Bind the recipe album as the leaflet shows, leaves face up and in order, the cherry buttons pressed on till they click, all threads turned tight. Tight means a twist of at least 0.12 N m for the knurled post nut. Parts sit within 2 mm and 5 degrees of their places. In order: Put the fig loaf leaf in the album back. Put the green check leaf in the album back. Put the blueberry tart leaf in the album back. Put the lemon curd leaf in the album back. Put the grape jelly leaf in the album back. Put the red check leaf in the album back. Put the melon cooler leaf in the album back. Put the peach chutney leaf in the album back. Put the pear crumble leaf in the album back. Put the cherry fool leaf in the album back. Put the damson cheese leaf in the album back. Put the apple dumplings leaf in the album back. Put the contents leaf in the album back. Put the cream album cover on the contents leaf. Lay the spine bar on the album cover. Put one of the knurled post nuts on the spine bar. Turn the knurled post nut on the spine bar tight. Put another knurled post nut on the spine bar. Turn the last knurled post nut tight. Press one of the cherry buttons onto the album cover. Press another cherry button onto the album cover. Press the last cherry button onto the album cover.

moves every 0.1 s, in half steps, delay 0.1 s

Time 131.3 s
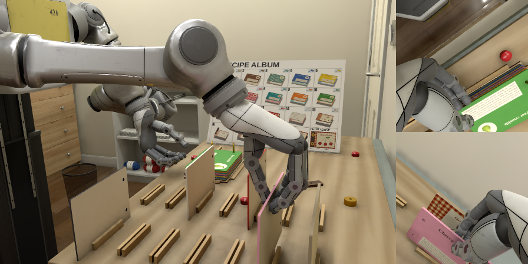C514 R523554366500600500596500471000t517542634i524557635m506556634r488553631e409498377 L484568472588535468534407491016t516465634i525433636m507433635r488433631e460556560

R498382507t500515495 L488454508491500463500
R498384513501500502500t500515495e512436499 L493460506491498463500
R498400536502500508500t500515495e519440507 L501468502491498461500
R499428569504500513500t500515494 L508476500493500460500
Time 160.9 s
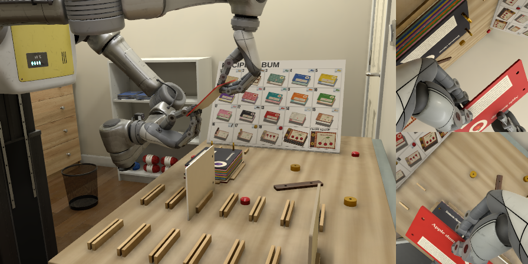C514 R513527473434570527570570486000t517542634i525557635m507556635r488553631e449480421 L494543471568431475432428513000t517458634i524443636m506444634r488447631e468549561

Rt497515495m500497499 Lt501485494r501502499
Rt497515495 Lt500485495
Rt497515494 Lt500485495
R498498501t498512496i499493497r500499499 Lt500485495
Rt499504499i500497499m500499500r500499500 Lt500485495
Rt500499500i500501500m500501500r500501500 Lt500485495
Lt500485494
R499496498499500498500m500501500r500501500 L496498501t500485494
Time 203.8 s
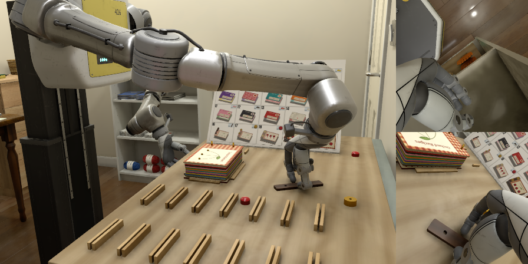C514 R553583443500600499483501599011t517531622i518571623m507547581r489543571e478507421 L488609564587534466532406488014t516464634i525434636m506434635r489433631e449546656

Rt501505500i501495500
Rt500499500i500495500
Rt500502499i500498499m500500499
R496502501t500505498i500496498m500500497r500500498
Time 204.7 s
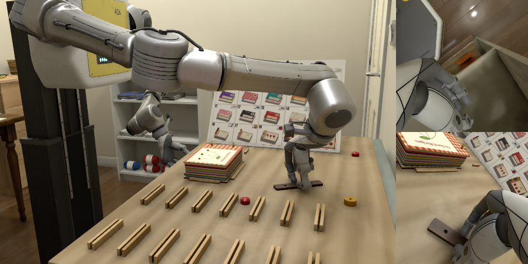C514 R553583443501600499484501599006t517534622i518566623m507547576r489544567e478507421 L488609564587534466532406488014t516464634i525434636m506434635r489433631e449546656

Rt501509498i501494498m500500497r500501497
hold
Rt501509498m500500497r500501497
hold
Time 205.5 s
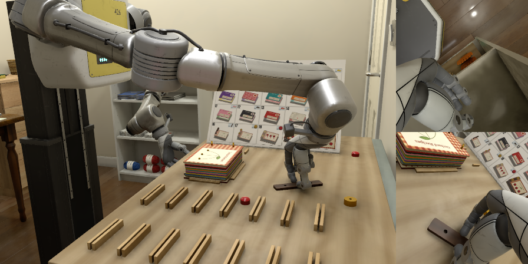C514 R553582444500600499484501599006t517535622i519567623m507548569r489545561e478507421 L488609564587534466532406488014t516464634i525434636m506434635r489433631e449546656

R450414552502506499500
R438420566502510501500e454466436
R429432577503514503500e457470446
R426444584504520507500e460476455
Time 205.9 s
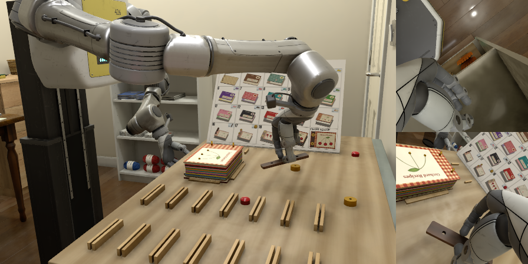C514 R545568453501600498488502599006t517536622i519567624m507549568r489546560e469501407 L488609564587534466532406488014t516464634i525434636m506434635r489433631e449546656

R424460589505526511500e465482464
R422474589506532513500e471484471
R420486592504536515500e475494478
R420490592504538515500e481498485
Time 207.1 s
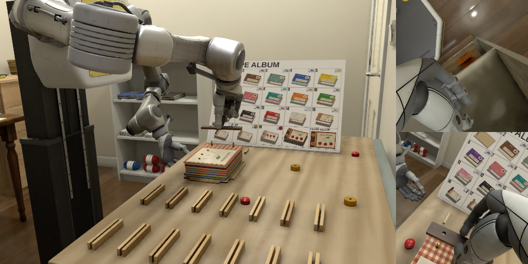C514 R511558492483598507536500593006t517536622i518567624m507549568r489546560e458496397 L488609564587534466532406488014t516464634i525434636m506434635r489433631e449546656

R498514501502502499500
R499530498502504499500
R499538498502506501500
R501536498502506499500
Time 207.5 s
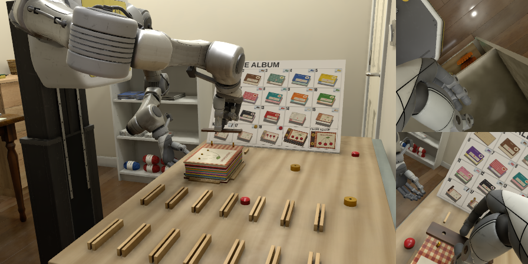C514 R511561492483598508537499593006t517536622i518567624m507549568r489546560e458498397 L488609564587534466532406488014t516464634i525434636m506434635r489433631e449546656

R499524498
R498512501
R498504501
R496504501
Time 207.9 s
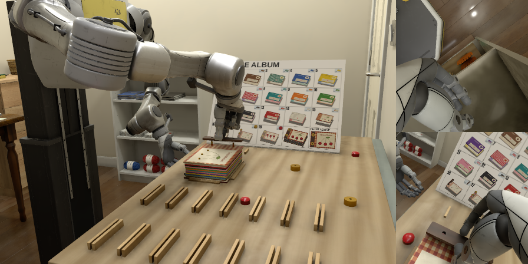C514 R512566491484598509539498592006t517536622i518568624m507549568r489546560e457502397 L488609564587534466532406488014t516464634i525434636m506434635r489433631e449546656

R498504501
R498504501
hold
R498504499
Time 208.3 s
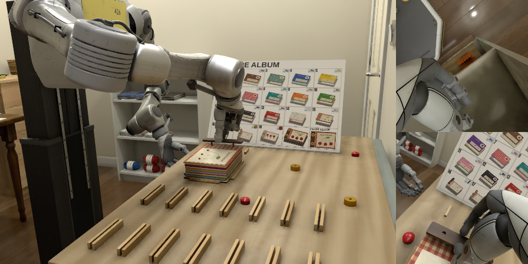C514 R512567492484598509539498592006t517536622i518568624m507549568r489546560e457503397 L488609564587534466532406488014t516464634i525434636m506434635r489433631e449546656

R498504499
R498504501
R498502501
hold
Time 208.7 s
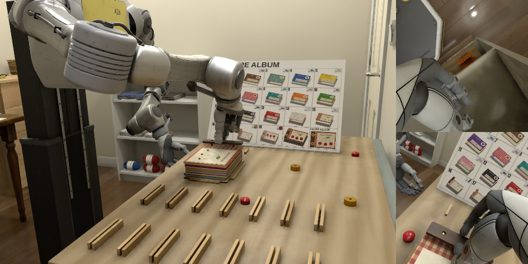C514 R512568492484598509539498592006t517536622i518568624m507549568r489546560e456504397 L488609564587534466532406488014t516464634i525434636m506434635r489433631e449546656

Ri501492496
hold
Rt501505498i501494497
R498502499t500502499i500498499
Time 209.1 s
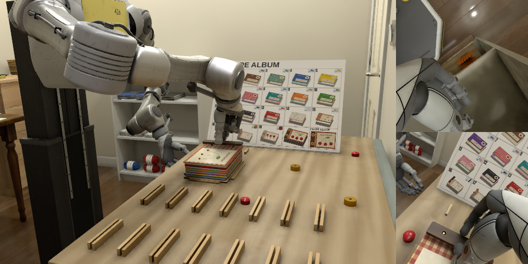C514 R512569492484598509539498592006t517536622i518568624m507549568r489546560e456504397 L488609564587534466532406488014t516464634i525434636m506434635r489433631e449546656

R498504499502500501500t500499500i500501500
hold
R498498501t500499500i500502500
R498494501t499496500i500503500m500499504r500499504
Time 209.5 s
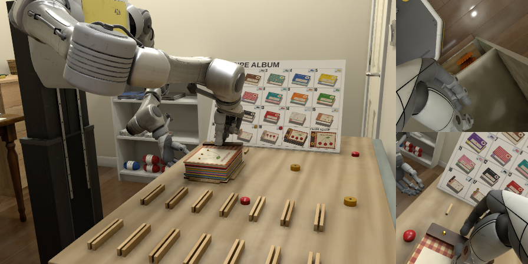C514 R512569491483598510539497592007t517536622i518568624m507549568r489546560e456504397 L488609564587534466532406488014t516464634i525434636m506434635r489433631e449546656

R498488501t499492500i499506500m500498507r500497507
R498480501t499491500i499507500m500498508r500497507
R498472501i499504500m500500507r500499506
R498464499i500502500m500500505r500500504
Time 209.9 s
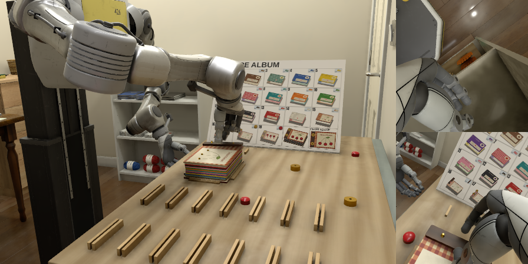C514 R512568492483598510539497592014t516530622i518573624m507547573r489544566e456503397 L488609564587534466532406488014t516464634i525434636m506434635r489433631e449546656

R498462499r500500503e505470494
R498474501m500500502
R498488501
hold
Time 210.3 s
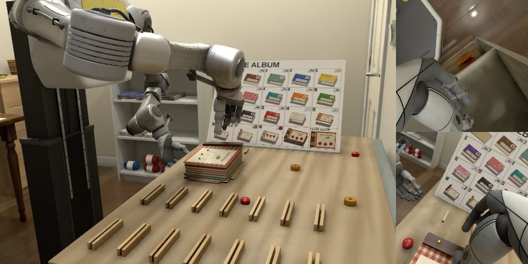C514 R512561491483598510539497592020t516526622i517576624m507547580r489543571e457498396 L488609564587534466532406488014t516464634i525434636m506434635r489433631e449546656

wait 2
Rt499497503i500504504m500500504
Rt497488510i501516511m499502522
Rt495475512i504527511m498524544
Rt495472507i505529505m500558547
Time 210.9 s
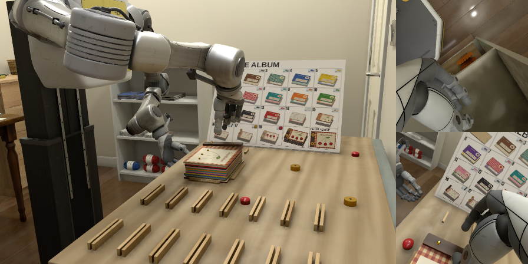C514 R512561491483598510539497592027t514521627i517583630m507546588r489543571e457498396 L488609564587534466532406488014t516464634i525434636m506434635r489433631e449546656

Rt496478500i506515501m501560529
Rt498488498i505505500m502537509
Ri503502500m501516500
hold
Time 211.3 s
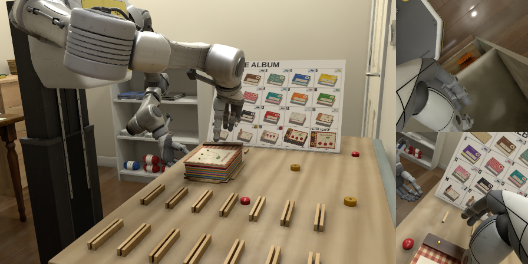C514 R512561491483598510539497592100t509492633i524610636m506607635r489543571e457498396 L488609564587534466532406488014t516464634i525434636m506434635r489433631e449546656

hold
R527498465497514497500t501505501i500499500m500498500
R557498429492530494500t501508501i500496500m500493500
R573496408491540490500t502510501i500493500m500490500
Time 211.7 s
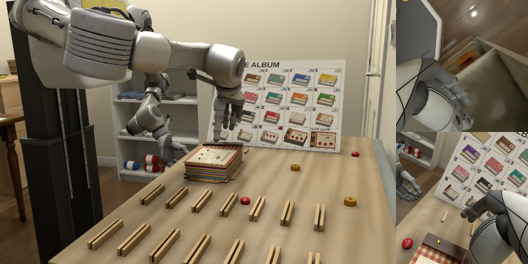C514 R514561490484598510542498591104t509491633i525610636m507612635r489543571e456498395 L488609564587534466532406488014t516464634i525434636m506434635r489433631e449546656

R573496406491540490500t502510500i501494499m500490500
R573496408489540491500t502510500m500490500
R574498410490540493500t502510500i500495499m500489500
R573498412491540490500t502511500i500493500m500489500
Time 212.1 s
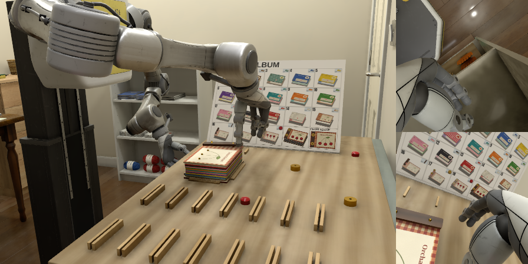C514 R529560471492599507565500576079t511505634i526601636m507600635r489543571e451496392 L488609564587534466532406488014t516464634i525434636m506434635r489433631e449546656

R573498412491540490500t502511500i500490500m500489500
R572502410491536492500t502510500i500489500m500489500e507500504
R574510410492530494500t501509500i500489500m500489500
R574518412494522493500t500502500i500489500m500495500
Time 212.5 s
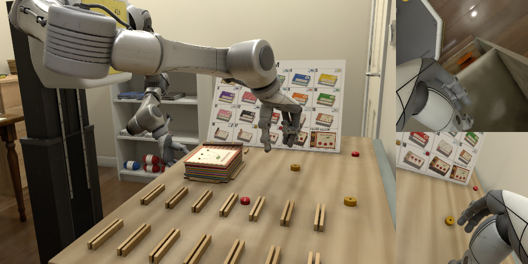C514 R545561452497600503583501555053t513518634i526590636m507585635r489543571e451497392 L488609564587534466532406488014t516464634i525434636m506434635r489433631e449546656

R573526414496516495500t500502500i500495500m500496500
R573530412497510497500t500502500i500495500
R573532414498508499500i500496500m500498500
R573534414498508499500t500502500m500498500
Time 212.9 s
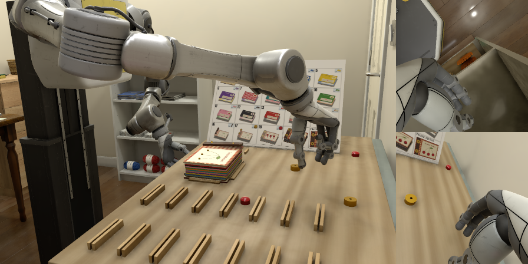C514 R560566434500600501589500545041t514522634i526580636m507578635r489543571e456498395 L488609564587534466532406488014t516464634i525434636m506434635r489433631e449546656

R568530420498508499500t500501500m500499500
R543518448t500501500
hold
R499500498
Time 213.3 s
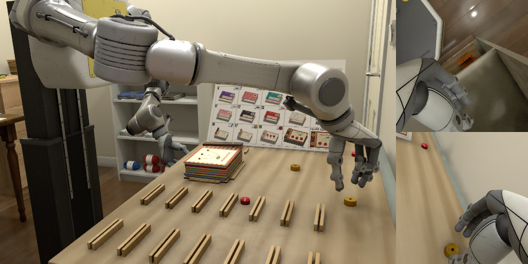C514 R573572419499600501591501541037t514524634i526577636m507577635r489543571e466501404 L488609564587534466532406488014t516464634i525434636m506434635r489433631e449546656

hold
R496500501499502498500
R498500501
hold
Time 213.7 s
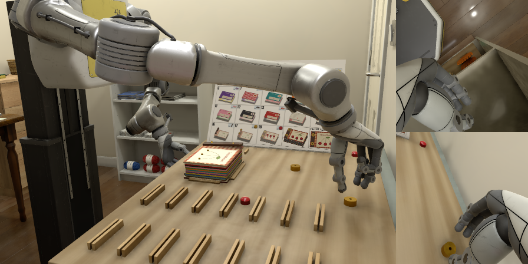C514 R574572419500600500591500540036t514524634i526577636m507577635r489543571e466502404 L488609564587534466532406488014t516464634i525434636m506434635r489433631e449546656

R498500501t500501500i500499500m500499500
R498514501t500503500i500497500
R498532501t501508499i500495499m500496499r500500498
R498534501t500501500i500499500m500499500r500500501
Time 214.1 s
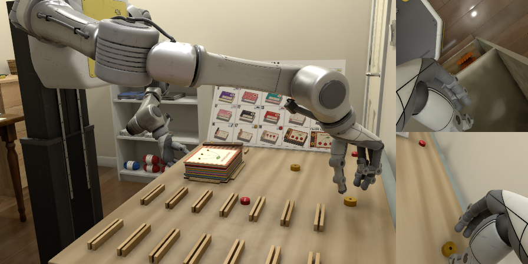C514 R574573419500600500592500540034t514525634i526576636m507576635r489543571e466502405 L488609564587534466532406488014t516464634i525434636m506434635r489433631e449546656

R499524502i500502500r500500501
R498514501500500500500
R498508501m500501500
R498504501
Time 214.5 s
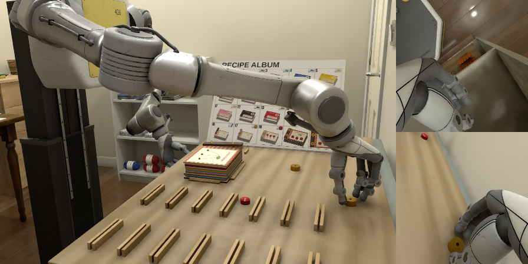C514 R574579419500600500592500540032t515527634i526575635m507575635r489543572e467506407 L488609564587534466532406488014t516464634i525434636m506434635r489433631e449546656

hold
hold
R496498501
hold
hold
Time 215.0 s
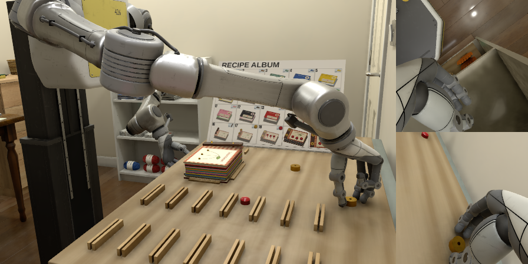C514 R574580419500600500592500540033t515526634i526576635m507575635r489543572e467506407 L488609564587534466532406488014t516464634i525434636m506434635r489433631e449546656

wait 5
Rt501503500i500496500m500497500
Rt501505500i500495500m500496500
Ri500495500m500496500
Rt501504500i500495500m500496500
Rt501503500i500495500m500496500
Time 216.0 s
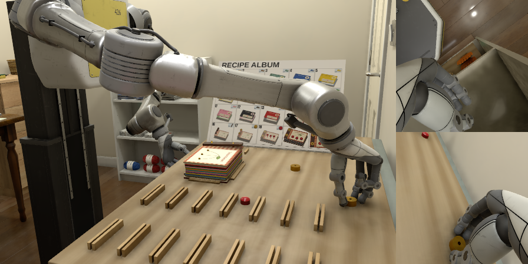C514 R574580419500600500592500540025t515530634i526571635m507572635r489543572e467506407 L488609564587534466532406488014t516464634i525434636m506434635r489433631e449546656

R499498502t501504500m500496500
Rt500504499i499497499m500498499r500500499
Rt501512496i499494498m500496498r500500497
Rt501515495i499493497m500495497
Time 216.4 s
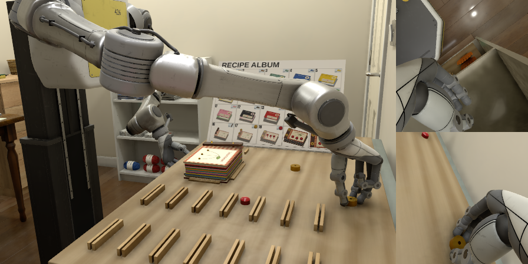C514 R574580419500600500592500540019t516532634i526567636m507568635r489543571e467506407 L488609564587534466532406488014t516464634i525434636m506434635r489433631e449546656

Rt501513496i499494498m500495498r500500497
R495490504t501512497i499493498m500494498r500500497
R482460518500492500500t501513496i499492498r500500497e490474480
R469428536500484500500t501513496r500500497e479456464
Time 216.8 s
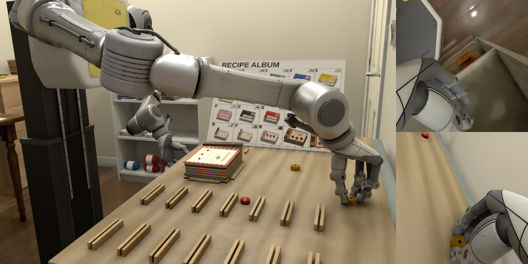C514 R574580419500600500592500540016t516535633i526567635m507568634r489543568e467506407 L488609564587534466532406488014t516464634i525434636m506434635r489433631e449546656

R452418558500474500500t501514496m499493498r500501497e469452459
R439430576502464499500t501515495i498491497r500501497
R431442585502452501500t501516495m500492497r500501497
R431450586502440501500t501516495m500493497
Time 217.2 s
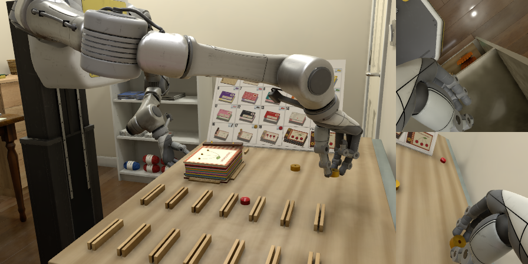C514 R565566430501600499584500555016t516535633i526566635m506567635r489544563e461498399 L488609564587534466532406488014t516464634i525434636m506434635r489433631e449546656

R439462578501428502500t501514496r500501498
R449478567501418502500t500514496m500494498
R455488559501412504500t500513496i498492498r500502499
R460492555503412503500t500513496m500495498e548504542
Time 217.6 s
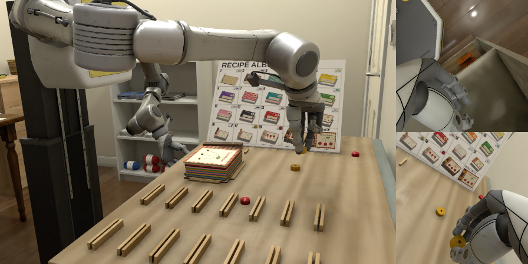C514 R553559445501600499549500587015t516535634i526566635m506566635r489545561e460496398 L488609564587534466532406488014t516464634i525434636m506434635r489433631e449546656

R459492553502412501500t500513497e551500546
R459492552501412502500t500512497
R459494552501412502500t500511497i499493498m500496498
R459494553501412502500t500510497i499494498
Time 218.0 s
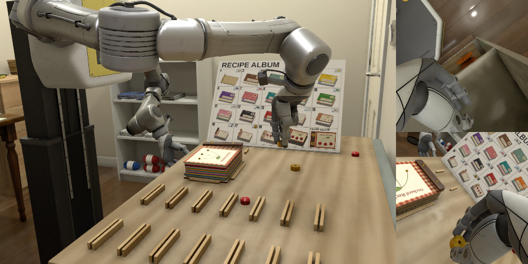C514 R546558454501600500497500600016t516534634i526566636m506566635r489547560e469496406 L488609564587534466532406488014t516464634i525434636m506434635r489433631e449546656

R459494552501414502500t500509497i499495498m500497499e550498558
R459494552499414502500t499508498e548492559
R459494552498412501500t499508498m500498499e546492559
R462496548498418501500t500510497i499494498m500496498e539496555
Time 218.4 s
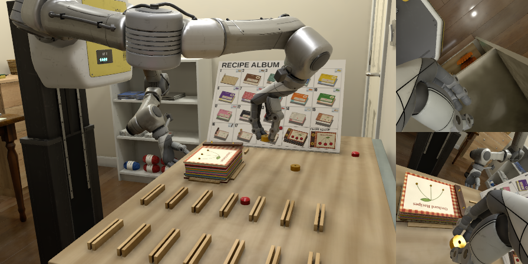C514 R537557466501600501435500576016t516534634i526566635m506567635r489547560e478496416 L488609564587534466532406488014t516465634i525434636m506434635r489433631e449546656

R475496530501446502500t500511497m500496499e526494538
R489496512501478502500t500511497e512500519
Rt500512497i499493498e505504509
Rt499511497
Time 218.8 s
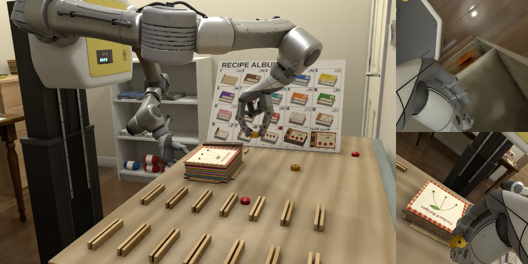C514 R532557473500600501411500545016t516534634i526566635m506567635r489547560e483495423 L488609564587534466532406488014t516464634i525434636m506434635r489433631e449546656

Rt499510497m500496498
Rt499509497i498494498 B499500500
Rt499508498 B492503500
Rt499508498m500497499 B478507500
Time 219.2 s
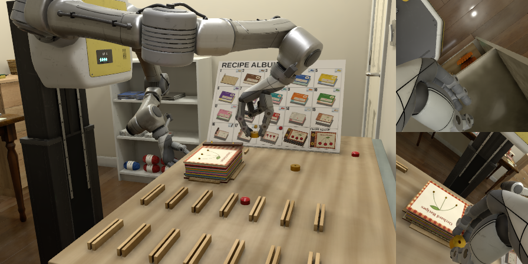C514 R532557473500600500411500545016t516534634i526566635m506567635r489547560e483496423 L488609564587534466532406488014t516464634i525434636m506434635r489433631e449546656

R492496502t499510497 B463512500
Rt499511497m500497499 B452515500
Rt499511497 B446517500
Rt499511497 B446517500
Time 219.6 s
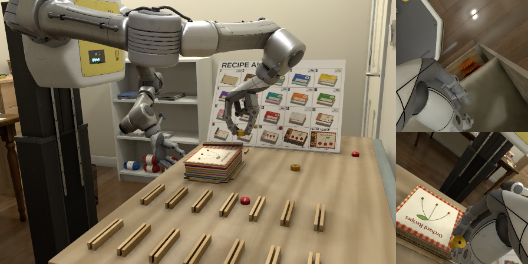C514 R522557481500600501411500545016t516534634i526566635m506567635r489547560e472496431 L477609572587534466532406488014t516464634i525434636m506434635r489433631e438546665

Rt499511497m500496499 B452516500
Rt499511497 B464512500
Rt499511497 B479507500
Rt499510497
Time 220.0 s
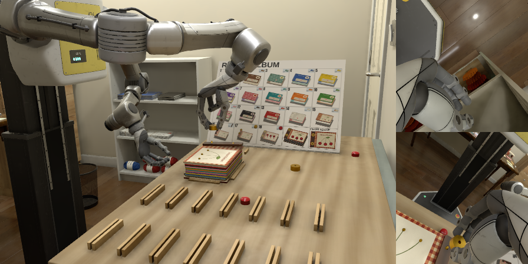C514 R506556494500600500411500545016t516534634i526566635m506567635r489547560e456496445 L462609585587534465532406488014t516464634i525434636m506434635r489433631e422546677

Rt499510497
Rt499510497
Rt498510497
Rt498509497
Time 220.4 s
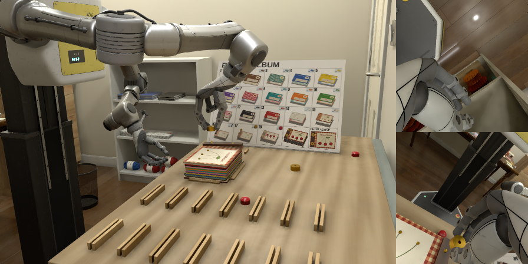C514 R505557495500600501411500545016t516534634i526566635m506567635r489547560e455496446 L460609586587535466532406488014t516464634i525434636m506434635r489433631e421546678

Rt498509497
Rt498510497
Rt498511497
Rt498512497i499493498m500496498
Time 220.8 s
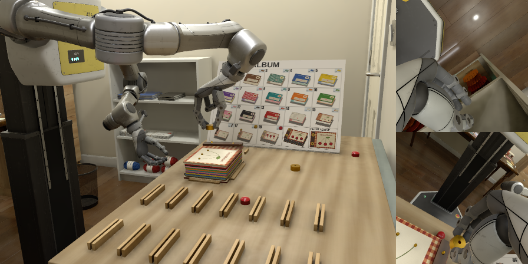C514 R504557496500600500411500545016t516534634i526566635m506566635r489547560e455496446 L460609587587534466532406488014t516464634i525434636m506434635r489433631e421546679

Rt498512497
R496500499t498512497
R497510497t498511497
R500524494t498510497i499494498
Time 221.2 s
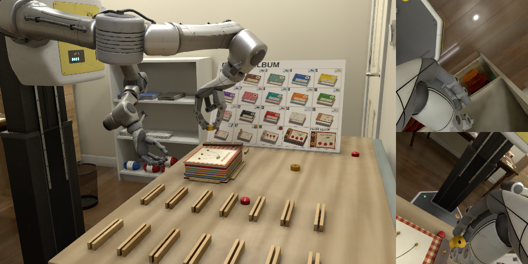C514 R504557496500600500411500545016t516534634i526566635m506567635r489547560e455496446 L460609587587534466532406488014t516464634i525434636m506434635r489433631e421546679

R500532494t498510497
R501530496t498509498m500497499
R499520496499498498500t498509498i498495499
R498510499t498509497
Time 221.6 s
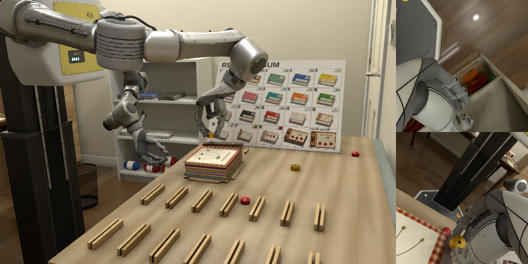C514 R505563495500600501411499545016t516534634i526566635m506567635r489547560e455499447 L460609587587534466532406488014t516464634i525434636m506434635r489433631e421546679

R496504499t498509497i499495499
R498502499t497507498i499495499
R498502499t497507498m501498499
R498504499t497507498
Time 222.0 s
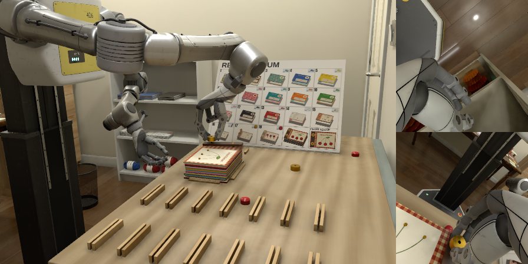C514 R505565495500600500410500544016t516534634i526567636m506567635r489547560e454500447 L460609587587534466532406488014t516464634i525434636m506434635r489433631e421546679

R498504499t497507498
R498504499t497507498
Rt497507498
Rt497507498
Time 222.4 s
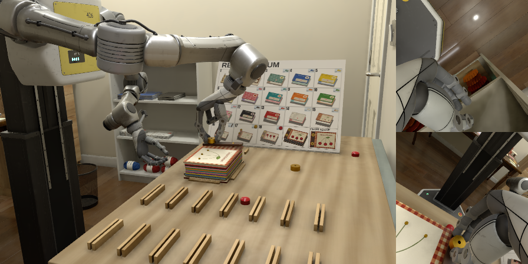C514 R505566495500600500410500544017t516534634i526567636m507567635r489547560e454501448 L460609587587534466532406488014t516464634i525434636m506434635r489433631e421546679

Rt497507498
Rt497507498
Rt497507498
R496500501500502500500t497507498
R496500501500510500500t497507498
R496500501500544500500t497507498
R496500501500584500500t497508498e458508441
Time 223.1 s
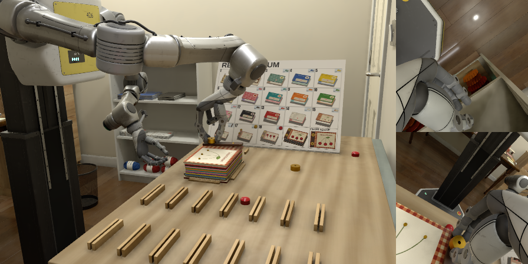C514 R505566495500600500411500547017t516533634i526566636m507567635r489547560e454501447 L460609587587534466532406488014t516464634i525434636m506434635r489433631e421546679

R496500499500606500500t497508498
R496500499502610499500t497508498
R496498499502612499500t497509498
R496500499501612498500t497509498e420504423
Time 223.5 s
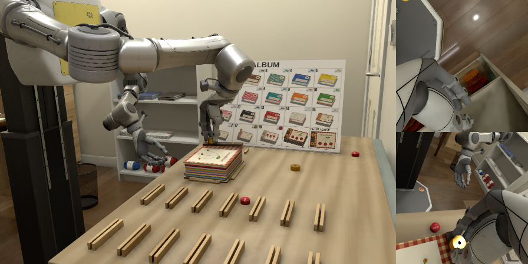C514 R505566495499600499468501595017t516533634i526566636m507567635r489547560e443503434 L460609587587534466532406488014t516464634i525434636m506434635r489433631e421546679

R498500499501612498500t497508498
R496500499501610498500t497507498i499496499
R496500499503608497500t497507498m500498500
R494500502503606497500t497506498r500499501
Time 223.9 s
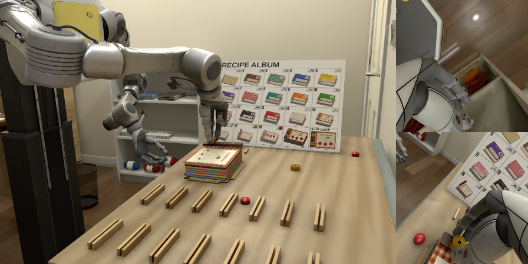C514 R505566495499600498544502590017t516534634i526566636m507567635r489547560e429503420 L460609587587534466532406488014t516464634i525434636m506434635r489433631e421546679

R495500504501600498500t497505498i499496498e456584505
R497500503501594496500t497505498m500498499r500499501
R496500501499588496500t497506499r500500501
R496500501499582498500t498510498i499495499m500496499
